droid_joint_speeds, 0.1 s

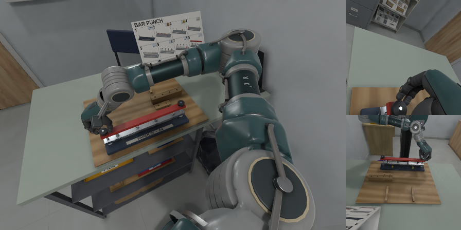R joints 99 63 -105 123 70 -50 34, 489 -126 908, 0 0 -100, 83 56 0, 26, tips 10 27 124, 25 68 125, 7 67 125, -9 40 58, -22 40 52. Torso joints 627. Base. Camera 105 -62 1345, 43 -48 -76, -75 -67 0

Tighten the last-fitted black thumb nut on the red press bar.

[0.20, 0.05, 0.07, 0.03, 0.32, -0.13, -0.33, 0.53, 0.000, 0.000, 0.000, -0.010, 0.001, 0.000, 0.000, 0.000, 0.000, -0.010, 0.010, 0.020, 0.000, 0.000, 0.000, 0.000, 0.000, 0.000, 0.00]
